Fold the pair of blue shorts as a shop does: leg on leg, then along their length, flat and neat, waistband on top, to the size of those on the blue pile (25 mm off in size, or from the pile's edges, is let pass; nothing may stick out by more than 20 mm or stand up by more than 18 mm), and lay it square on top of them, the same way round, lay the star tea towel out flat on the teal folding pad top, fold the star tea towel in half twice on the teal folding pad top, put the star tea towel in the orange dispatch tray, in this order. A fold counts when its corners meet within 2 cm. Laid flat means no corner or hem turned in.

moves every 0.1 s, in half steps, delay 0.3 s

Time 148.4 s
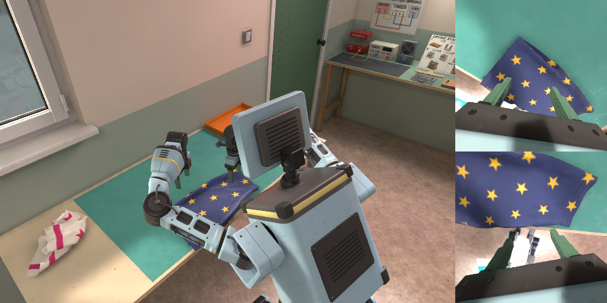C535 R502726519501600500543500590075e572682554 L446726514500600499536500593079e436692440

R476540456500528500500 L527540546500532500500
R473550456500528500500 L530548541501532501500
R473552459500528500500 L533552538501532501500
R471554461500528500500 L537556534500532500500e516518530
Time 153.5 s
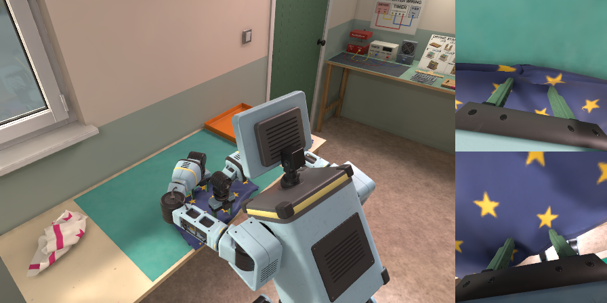C535 R488768498500600500581500559071e550698541 L460768537499600500581500558071e444713461

R501508501
hold
R500508500499500499493 L500508500499500499493
hold
hold
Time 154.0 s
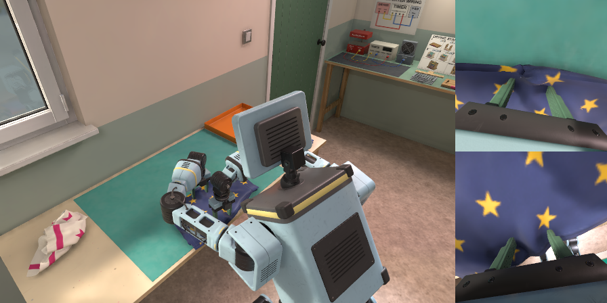C535 R488768498500600500581500559064e550698542 L460768537499600501581500558064e444713461

L500510500
R501506501501500499492 L500510500500500500492
L500508500
R500508500
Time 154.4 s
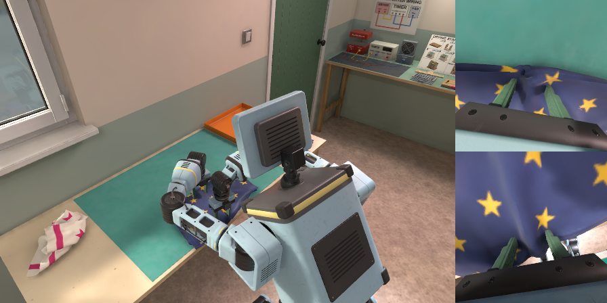C535 R488768498500600500581500559057e550698542 L460768537500600500581500558058e444713461

hold
R500508500499500499493 L499508499500500500493
hold
hold
L499510501
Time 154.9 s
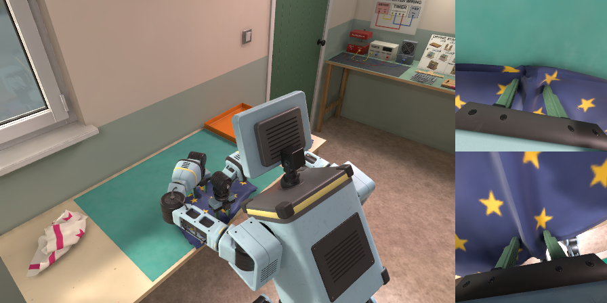C535 R488768498500600500581500559050e550698541 L460768537500600500581500558051e444713461

R501508501500500500493 L499510501497500500492
hold
L499508499
L499508499500500500500
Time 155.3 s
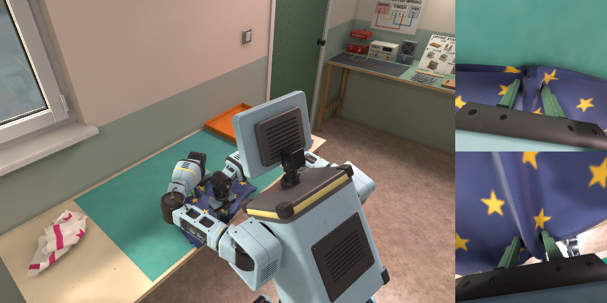C535 R488768498500600500581500559038e550698542 L460768537500600501581500558039e444713461

R500506500500500497492 L500510500500500500493
hold
R500508500 L499508499
R501508501500500500500
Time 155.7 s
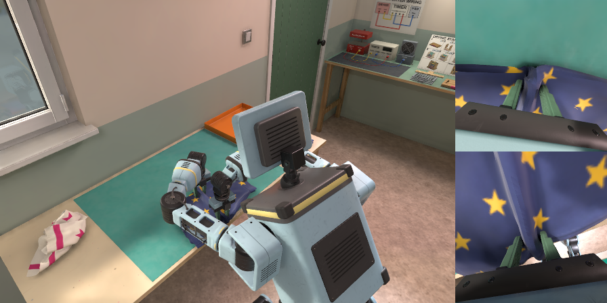C535 R488768498500600500581500559032e550698542 L460768537499600500581500558032e444713461

R501508501500500500493 L500508500500500500492
hold
R500508500 L499510499
hold
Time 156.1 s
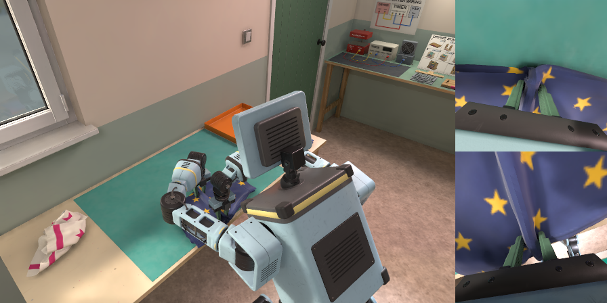C535 R489768498500600500581500559025e550698542 L460768537499600500581500558025e444713461

R500508500499500499492 L499508499499500499493
hold
hold
L500510500
hold
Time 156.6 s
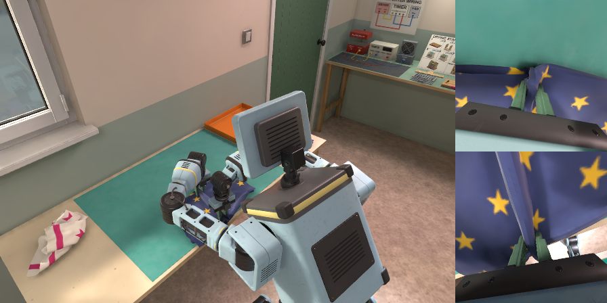C535 R488768498500600500581500559018e550698542 L460768537500600501581500558018e444713461

hold
R501506501
hold
R501508501 L499508499
hold
R501508501501500499500
L500508500499500501503
R499500501500500500500 L499502501500500500500
L499500501500500500497
hold
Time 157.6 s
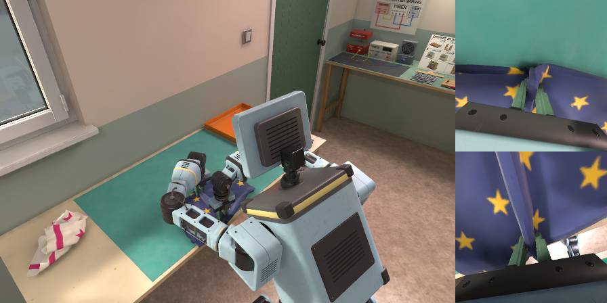C535 R488768498500600500581500559018e550698542 L460768537500600501581500558018e444713461

L500502500
R500502500
R500502500500500500503
R500502500500500500495 L500502500500500500495
hold
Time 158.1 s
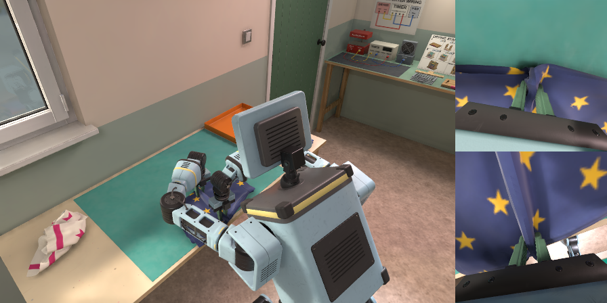C535 R488768498500600500581501559017e550698542 L460768537500600501581500558019e444713461

R500502500500500500495 L500502500500500500495
hold
R500502500500500500495 L500502500500500500496
hold
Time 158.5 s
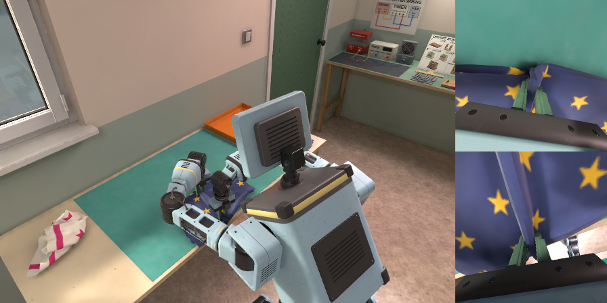C535 R488768498499600500581501559017e550698542 L460768537499600501581500558014e444713461

R500502500499500499496 L497502500500500500496
hold
R500502500500500500500 L500502500499500499504
hold
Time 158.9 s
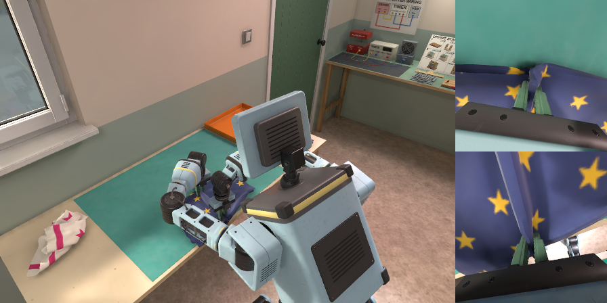C535 R488768498499600500581501559011e550698542 L460768537499600501581500558013e444713461

L500502500500500500500
hold
hold
hold
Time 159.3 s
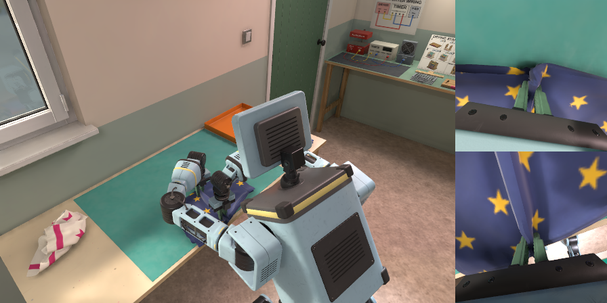C535 R488768498499600500581501559011e550698542 L460768537500600500581500559013e444713461

R500496500 L499496501
R499488501 L499488501
R499476501 L497474503
R497466503 L494464503
R497460503 L494458503
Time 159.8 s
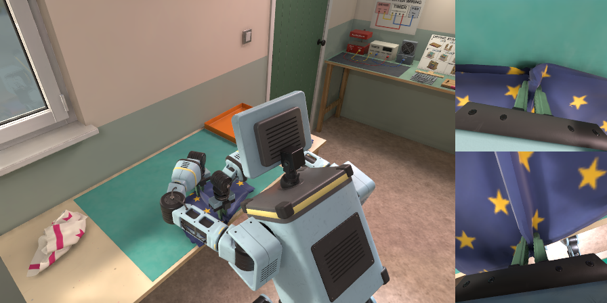C535 R488767498500600500581501559011e550697542 L460767537500600500581500559013e444713461

R497460503 L496458504
R496458504 L497460506
R496458504 L497462503
R497460503 L497462500
